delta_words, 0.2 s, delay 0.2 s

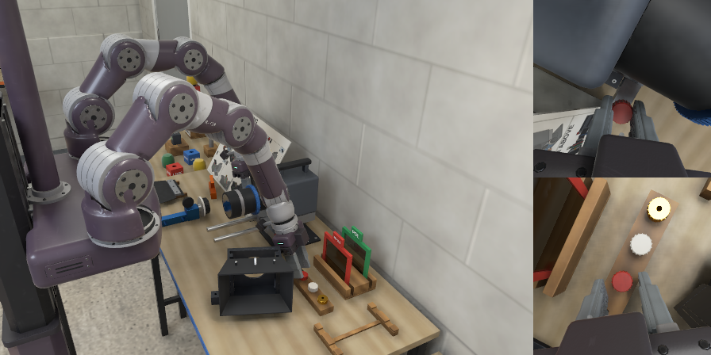R 99 769 932, 33 93 -17, -46 -1 -89, 38. L -36 699 1203, 16 97 -17, -71 0 -70, 23. Base. Camera 823, 0 47 88, 100 -1 0

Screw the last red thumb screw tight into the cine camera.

R right 6 down 16 near 3 tipaway 0 L right 0 tipaway 0 close 9 B500500500
